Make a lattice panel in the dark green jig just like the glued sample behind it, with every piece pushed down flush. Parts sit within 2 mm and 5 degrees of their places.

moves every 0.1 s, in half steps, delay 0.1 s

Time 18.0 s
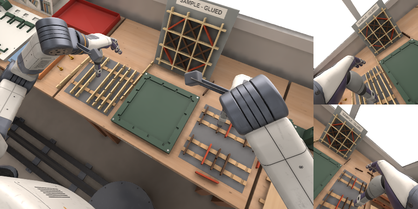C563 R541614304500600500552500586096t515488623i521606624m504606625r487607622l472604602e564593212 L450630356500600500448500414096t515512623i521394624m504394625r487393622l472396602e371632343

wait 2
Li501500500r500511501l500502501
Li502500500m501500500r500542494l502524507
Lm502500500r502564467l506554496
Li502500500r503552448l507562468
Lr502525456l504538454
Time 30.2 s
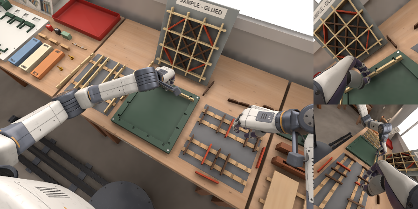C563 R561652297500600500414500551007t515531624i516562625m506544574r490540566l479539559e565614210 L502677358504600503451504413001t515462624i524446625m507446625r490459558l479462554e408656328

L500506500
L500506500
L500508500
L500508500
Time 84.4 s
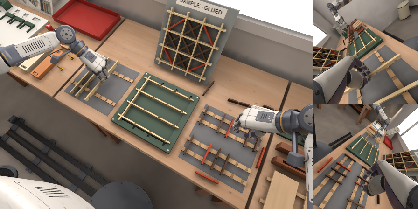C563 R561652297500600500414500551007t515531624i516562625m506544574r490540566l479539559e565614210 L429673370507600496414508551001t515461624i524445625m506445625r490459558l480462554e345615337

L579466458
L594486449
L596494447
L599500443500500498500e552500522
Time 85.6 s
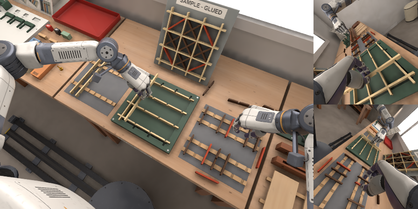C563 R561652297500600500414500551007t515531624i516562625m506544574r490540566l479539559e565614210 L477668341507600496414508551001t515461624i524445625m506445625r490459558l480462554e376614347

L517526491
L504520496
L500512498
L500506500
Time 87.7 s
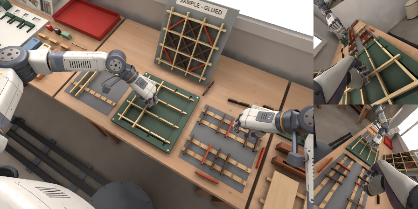C563 R561652297500600500414500551007t515531624i516562625m506544574r490540566l479539559e565614210 L481679339509600497415509551000t515461624i524445625m506445625r490459558l480462554e378620346

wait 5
Lt501489496i499505498m500505498l499500500
Lt499500500i500501500m500501500l500500501
Lt500502500i500498500m500498500l501500500
Lt500504500i500496500m500496500l501500500
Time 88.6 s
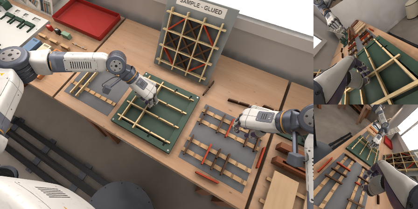C563 R561652297500600500414500551007t515531624i516562625m506544574r490540566l479539559e565614210 L481679339509600497415509551003t515463624i524444626m506444626r490460558l479462555e378620346

Lt500504500i500495500m500495500
Lt500503500
Lt500502500m500497500r500500503l500500501
Ll500500502
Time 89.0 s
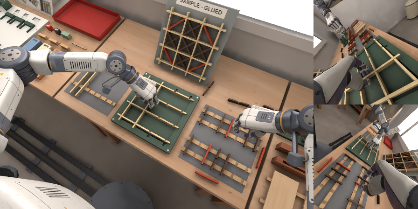C563 R561652297500600500414500551007t515531624i516562625m506544574r490540566l479539559e565614210 L481679339509600497415509551012t515467624i524440625m506439626r490460558l479462554e378620346

L500498500t500501500l500499504e500494500
L500496500r499499504e500494500
L500486502m501500500l500499503e502486502
L498474502r500499503
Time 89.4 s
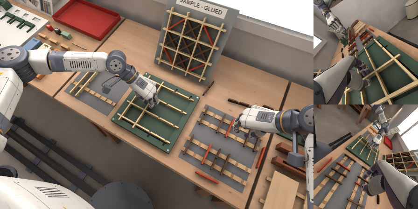C563 R561652297500600500414500551007t515531624i516562625m506544574r490540566l479539559e565614210 L481678339509600497415509551013t515467624i524439626m506439626r490459563l479461558e378618346

L485460509r500500502
L464454519
L437464533r500501501
L416478546r500501501
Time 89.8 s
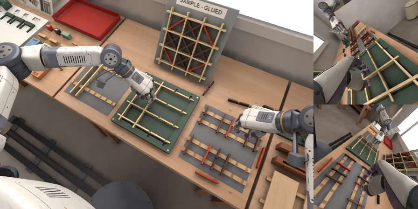C563 R561652297500600500414500551007t515531624i516562625m506544574r490540566l479539559e565614210 L475670343509600497415509551013t515467624i524439626m507439626r490459565l479461559e371615346

L406492553e425496482
L401500557498500502500r500500501e429494481
L401500557
L402502555
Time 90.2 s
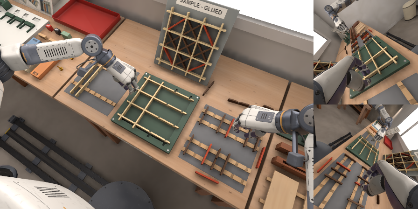C563 R561652297500600500414500551007t515531624i516562625m506544574r490540566l479539559e565614210 L456669354509600496414509551013t515467624i524439626m507439626r490460566l479461559e357615343

L402500555500500502500
L402502555
L401500557e456494479
L402500555e461490481
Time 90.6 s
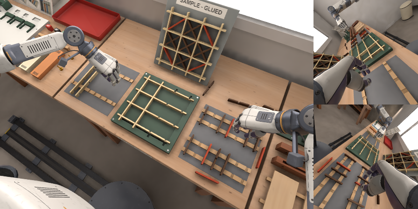C563 R561652297500600500414500551007t515531624i516562625m506544574r490540566l479539559e565614210 L437669365508600496414509551013t515467624i524439626m507439626r490460566l479461559e347615338

L406500553500500502500
L412504549
L425508542
L437516535
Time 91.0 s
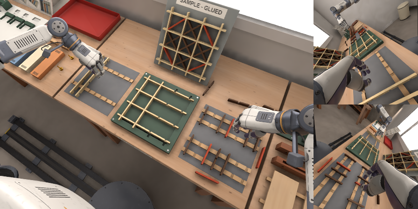C563 R561652297500600500414500551007t515531624i516562625m506544574r490540566l479539559e565614210 L419670375508600496414509551013t515467624i524439626m507439626r490460566l479461559e341615335

L456520525500500502500
L475524516
L487522507
L496516502
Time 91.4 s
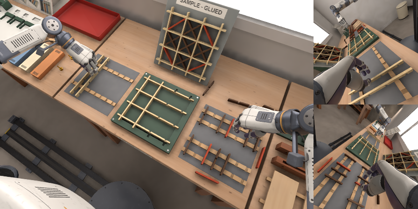C563 R561652297500600500414500551007t515531624i516562625m506544574r490540566l479539559e565614210 L413674379507600496414508551013t515467624i524439626m507439626r490460566l479461559e341616335

L500508500
hold
hold
hold
hold
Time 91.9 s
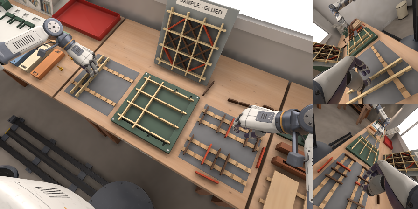C563 R561652297500600500414500551007t515531624i516562625m506544574r490540566l479539559e565614210 L413675379507600496414508551013t515467624i524439626m507439626r490460566l479461559e341617335

hold
L500510500
L500520500
L500526500
L500522500
L500516500e504500502
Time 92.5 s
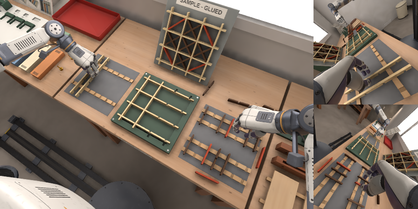C563 R561652297500600500414500551007t515531624i516562625m506544574r490540566l479539559e565614210 L413679379507600496414508551013t515467624i524439626m507439626r490460566l479461559e341618335

L500510500e504498502
Le502494502
hold
hold
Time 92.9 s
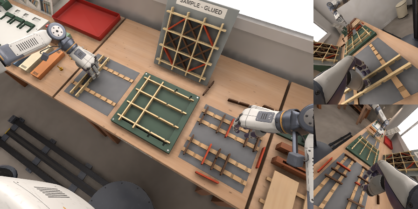C563 R561652297500600500414500551007t515531624i516562625m506544574r490540566l479539559e565614210 L413681379507600496414508551013t515467624i524439626m507439626r490460566l479461559e342617335

hold
hold
Lt500496500i499506500m500506500
hold
Lt500496500i500506500m500506500
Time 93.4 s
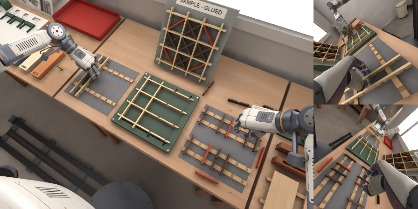C563 R561652297500600500414500551007t515531624i516562625m506544574r490540566l479539559e565614210 L413681379507600496414508551009t515466624i524442626m507441626r490460566l479461559e342617335

Lt500496500i500506499m500506499
Lt500499500i500503500m500501500
Lt501492497i499504498m499504498r500500499l500500499
Lt502483494i498507497m499506496r500500497l501500498
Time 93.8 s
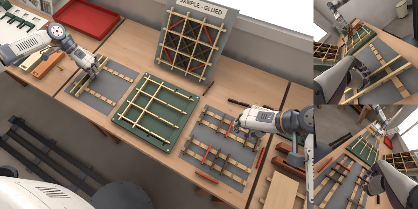C563 R561652297500600500414500551007t515531624i516562625m506544574r490540566l479539559e565614210 L413680379507600496414508551004t515465625i524446626m507446626r490460566l479461559e342617335

Lt503478491i497510495m499509494l501499497
Lt502480492m499509495r500500497
Lt502480492i498511495m499510495r500500497l501500497
Li498511496l501501498
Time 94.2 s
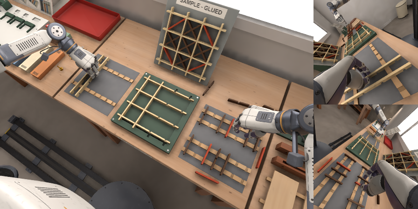C563 R561652297500600500414500551007t515531624i516562625m506544574r490540566l479539559e565614210 L413681379507600496414508551001t515462624i523446625m506446625r490460563l479460556e342617335

hold
hold
hold
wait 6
L500496500
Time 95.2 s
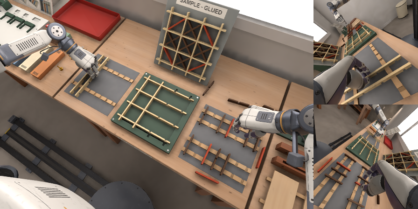C563 R561652297500600500414500551007t515531624i516562625m506544574r490540566l479539559e565614210 L413681379507600496414508551001t515462624i523446626m506446625r490460561l480461555e342617335

L500490500
L500474500
L504458496
L521442488
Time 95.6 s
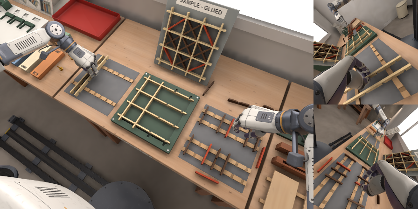C563 R561652297500600500414500551007t515531624i516562625m506544574r490540566l479539559e565614210 L413676379507600496414508551001t515462624i523446626m506446625r490460561l480461555e341616335

L544436477
L573452461
L594474449500500502500
L605492442e533498519
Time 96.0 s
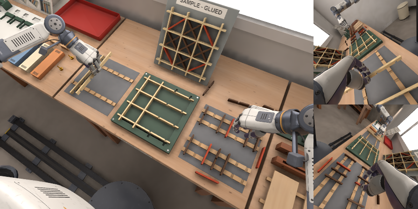C563 R561652297500600500414500551007t515531624i516562625m506544574r490540566l479539559e565614210 L425667372506600496414507551001t515462624i523446626m506446625r490460561l480461555e343614336

L607498440e539494521
L607500440e546496524
L607500440500500500500e556498526
L607500442
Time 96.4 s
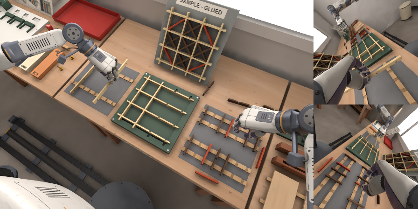C563 R561652297500600500414500551007t515531624i516562625m506544574r490540566l479539559e565614210 L446667360506600496414507551001t515462624i523446626m506446625r490460561l480461555e352613341

L607500440502500500500
L605500440
L607500440e579492522
L607500442500498500500
